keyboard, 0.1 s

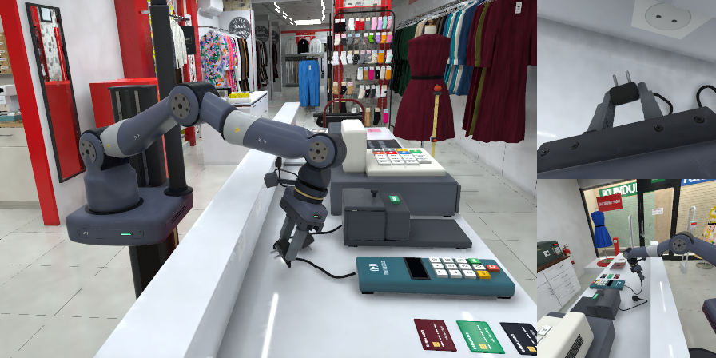R 23 396 803, -36 93 0, -37 -14 92, 35. Camera 482, -1 29 96, 100 4 0

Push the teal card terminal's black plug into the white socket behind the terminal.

> a6 r1 w3 k3 e7 j2 x35
